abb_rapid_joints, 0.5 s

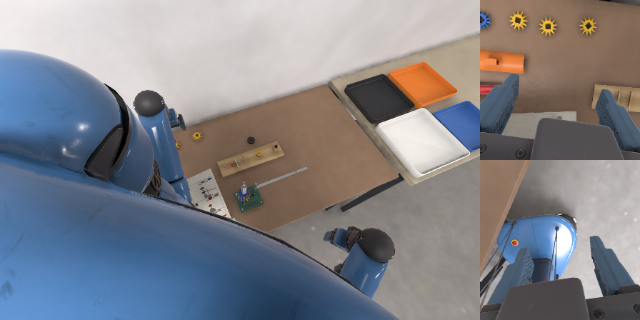R joints 0 -23 131 0 -100 -2, 314 -213 997, 13 1 -99, 5 -100 0, 70. L joints 47 0 128 0 -110 1, 341 494 1099, 22 24 -95, 74 -67 0, 94. Torso joints 842. Base. Camera 84 32 1748, 39 23 -89, 51 -86 0
T_ROB_R: MoveAbsJ [-0.4,-23.1,130.8,0.3,-100.2,-2.5], vmax, fine, tool0;
T_ROB_R: g_MoveTo 69.6;
T_ROB_L: MoveAbsJ [46.6,0.1,128.2,-0.4,-109.5,0.9], vmax, fine, tool0;
T_ROB_L: g_MoveTo 94.0;
Set_torso [841.9];
Set_base [0.0,0.0,0.0];

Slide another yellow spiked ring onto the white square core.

T_ROB_L: MoveAbsJ [42.5,8.1,106.7,-0.6,-101.1,1.0], vmax, fine, tool0;
T_ROB_L: g_MoveTo 76.9;
